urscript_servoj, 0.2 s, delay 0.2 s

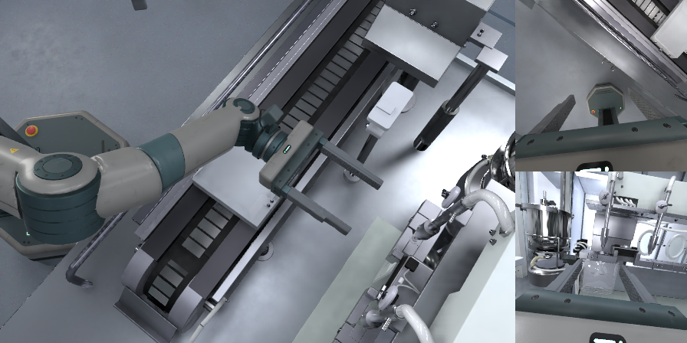R joints 108 37 -134 86 -164 85 -59, 855 -499 291, 71 -71 0, -71 -71 0, 89. L joints 105 13 -72 96 -72 109 -92, 523 -8 348, 0 0 -100, 0 -100 0, 128. Torso joints 700. Camera 646 -701 1053, 6 35 -93, 99 -15 1
servoj([1.8901, 0.6377, -2.3392, 1.5060, -2.8609, 1.4782, -1.0318]) # right
rq_move(78) # right
servoj([1.8391, 0.2305, -1.2547, 1.6767, -1.2563, 1.9058, -1.5992]) # left
rq_move(0) # left
set_torso([0.700])

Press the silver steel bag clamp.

servoj([1.8824, 0.6367, -2.3394, 1.4830, -2.8626, 1.4589, -1.0322]) # right
rq_move(117) # right
